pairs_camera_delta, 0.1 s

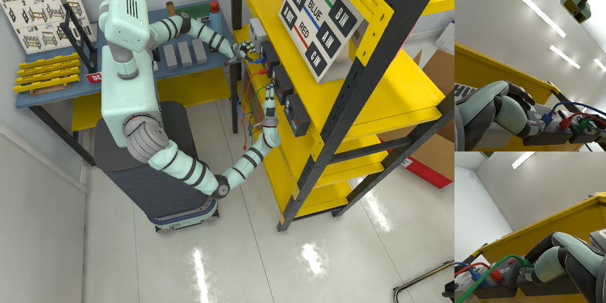R 159 -248 1024, 1 -92 38, 0 -38 -92, 15, tips 10 28 104, 14 55 105, 3 56 106. L 104 -413 1124, 46 72 -52, 6 56 83, 32, tips 12 -18 104, 17 -62 105, 3 -62 106. Base. Camera 1829, -5 -50 -86

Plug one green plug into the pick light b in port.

R: position x=+0 y=+0 z=+0 rotation rx=+0.1 ry=+0.0 rz=+0.0 grip=+19 thumb thumb_x=+1 thumb_y=-11 thumb_z=+0 index index_x=+2 index_y=+8 index_z=+0 middle middle_x=+0 middle_y=+7 middle_z=+0 | L: position x=+0 y=+0 z=+0 grip=+1 thumb thumb_x=+0 thumb_y=+0 thumb_z=+0 index index_x=+0 index_y=+0 index_z=+0 middle middle_x=+0 middle_y=+1 middle_z=+0 | base forward=+0 left=+0 turn_left=+0.0
